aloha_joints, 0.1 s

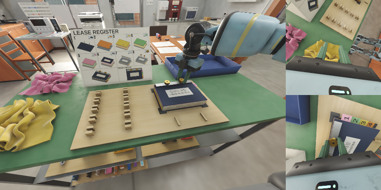R joints 147 34 -113 74 -70 86 96, 624 -261 76, 0 0 -100, -87 -50 0, 27. L joints 113 74 -40 95 118 -101 -37, 476 397 222, 21 -57 -79, -93 -36 1, 36. Torso joints 281. Base. Head -7 44. Camera 233 -10 365, 71 -8 -70, -11 -99 0
[1.964, 1.296, -0.693, 1.659, 2.068, -1.762, -0.645, 0.33, 2.567, 0.599, -1.968, 1.299, -1.220, 1.500, 1.674, 0.24, 0.281, 0.000, 0.000, 0.000, -0.114, 0.770]

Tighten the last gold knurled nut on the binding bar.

[1.964, 1.297, -0.693, 1.658, 2.068, -1.762, -0.645, 0.33, 2.587, 0.588, -2.011, 1.294, -1.184, 1.483, 2.186, 0.00, 0.281, 0.000, 0.000, 0.000, -0.113, 0.770]
